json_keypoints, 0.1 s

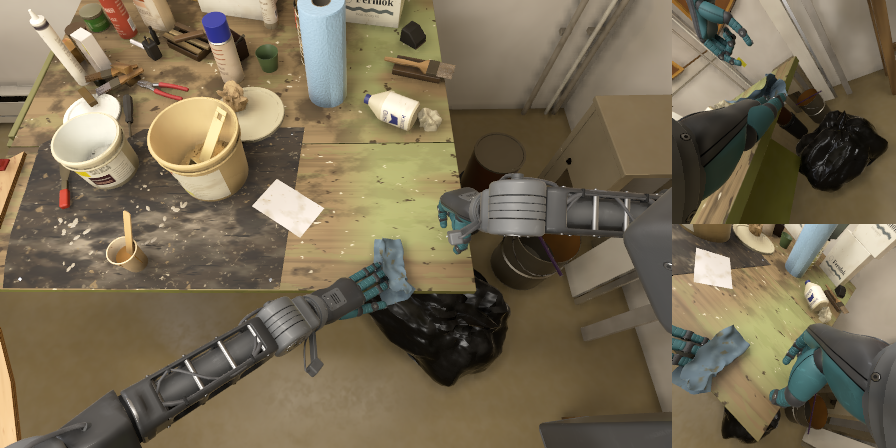R 441 -18 902, -18 -2 -98, 98 13 -18, 29, tips 15 16 124, 15 78 126, 7 43 74, -10 40 66. L 369 188 766, 17 -9 -98, -43 89 -15, 33, tips 56 -104 74, 28 -147 92, 5 -158 96, -17 -146 96. Base. Camera 145 215 1587, 46 -3 -89, -13 -99 -4
{"right": {"points": [462.6, -16.0, 1019.8, 417.3, -21.1, 906.0, 465.6, -14.7, 897.3], "thumb": [14.9, 16.0, 124.2], "index": [14.7, 77.7, 125.7], "middle": [6.5, 43.2, 74.1], "ring": [-10.0, 40.2, 66.4]}, "left": {"points": [348.6, 198.4, 883.6, 357.3, 211.5, 761.6, 380.5, 164.0, 769.9], "thumb": [55.8, -104.0, 74.2], "index": [28.1, -147.4, 91.8], "middle": [5.2, -157.5, 95.9], "ring": [-16.7, -145.9, 96.2]}, "base": [0.0, 0.0, 0.000]}

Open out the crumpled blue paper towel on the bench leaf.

{"right": {"points": [462.7, -16.0, 1019.9, 417.4, -21.1, 906.2, 465.7, -14.7, 897.4], "thumb": [15.0, 15.9, 124.2], "ring": [-10.0, 40.2, 66.5]}, "left": {"points": [368.0, 206.7, 879.3, 377.4, 216.8, 758.5, 391.6, 181.0, 762.8], "index": [27.0, -141.4, 99.8], "middle": [4.2, -148.5, 106.9], "ring": [-17.6, -144.2, 98.2]}, "base": [0.0, 0.1, 0.000]}
